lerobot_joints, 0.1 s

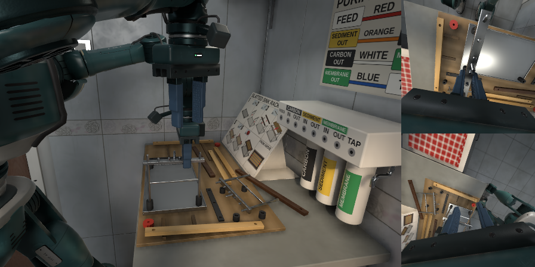R joints 109 33 -85 101 -71 101 -58, 421 -110 326, 1 0 -100, -78 -63 -1, 38. L joints 106 24 -111 103 101 -75 -101, 428 73 156, -1 3 -100, -8 100 3, 15. Torso joints 404. Base. Camera 398 -526 432, 11 95 -31, 99 -10 3
{"right_j1.pos": 108.9, "right_j2.pos": 33.1, "right_j3.pos": -85.1, "right_j4.pos": 101.3, "right_j5.pos": -71.5, "right_j6.pos": 101.1, "right_j7.pos": -58.3, "right_grip.pos": 35, "left_j1.pos": 105.5, "left_j2.pos": 24.0, "left_j3.pos": -111.4, "left_j4.pos": 102.5, "left_j5.pos": 101.0, "left_j6.pos": -74.5, "left_j7.pos": -101.1, "left_grip.pos": 14, "t1.pos": 404.0, "forward.pos": 0.0, "left.pos": 0.0, "turn_left.pos": 0.0}

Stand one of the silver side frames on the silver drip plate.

{"right_j1.pos": 108.9, "right_j2.pos": 33.1, "right_j3.pos": -85.1, "right_j4.pos": 101.4, "right_j5.pos": -71.5, "right_j6.pos": 101.1, "right_j7.pos": -58.3, "right_grip.pos": 35, "left_j1.pos": 105.0, "left_j2.pos": 23.9, "left_j3.pos": -111.6, "left_j4.pos": 102.4, "left_j5.pos": 100.5, "left_j6.pos": -74.2, "left_j7.pos": -101.0, "left_grip.pos": 0, "t1.pos": 404.0, "forward.pos": -0.2, "left.pos": 0.1, "turn_left.pos": 0.0}
